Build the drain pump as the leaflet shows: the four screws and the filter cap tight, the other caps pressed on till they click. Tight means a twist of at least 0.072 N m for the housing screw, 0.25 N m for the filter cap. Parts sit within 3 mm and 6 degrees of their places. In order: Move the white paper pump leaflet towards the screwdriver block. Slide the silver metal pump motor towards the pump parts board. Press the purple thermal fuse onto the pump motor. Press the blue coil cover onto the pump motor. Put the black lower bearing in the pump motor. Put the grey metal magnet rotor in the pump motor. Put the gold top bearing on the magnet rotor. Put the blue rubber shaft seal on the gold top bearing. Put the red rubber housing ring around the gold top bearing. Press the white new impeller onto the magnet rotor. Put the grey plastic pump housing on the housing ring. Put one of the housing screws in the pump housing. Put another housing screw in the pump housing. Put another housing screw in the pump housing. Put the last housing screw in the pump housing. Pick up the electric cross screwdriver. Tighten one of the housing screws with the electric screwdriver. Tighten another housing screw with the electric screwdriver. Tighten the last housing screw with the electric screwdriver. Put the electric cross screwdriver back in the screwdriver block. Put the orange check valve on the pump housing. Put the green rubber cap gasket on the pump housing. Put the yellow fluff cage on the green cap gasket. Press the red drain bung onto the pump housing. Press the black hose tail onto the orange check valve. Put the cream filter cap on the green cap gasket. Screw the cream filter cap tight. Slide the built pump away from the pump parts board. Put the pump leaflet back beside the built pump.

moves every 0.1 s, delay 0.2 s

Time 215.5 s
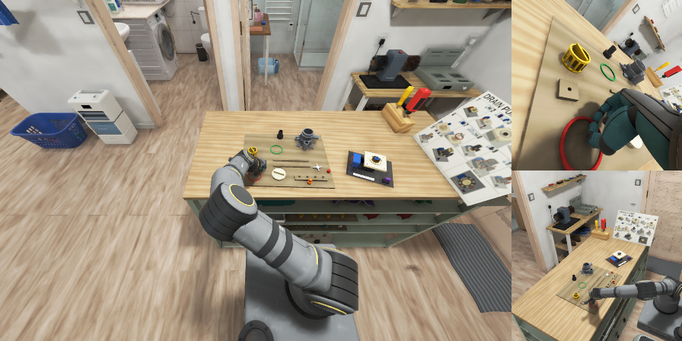C553 R502670372499600500567501574000t515530590i516545592m505537562e486581284 E500553

Ri501496497m500500497
Rt501504498i501495498
Rm500500497
hold
Rm500500497
hold
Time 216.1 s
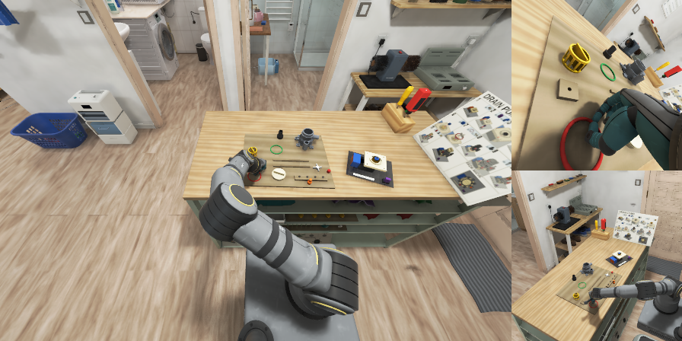C553 R502670372499600500567501574000t515531590i516544592m505537558e486581284 E500553

hold
Rm500500498
hold
R500500500
Rm500501498
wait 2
R501499501
R501498501
R501496501
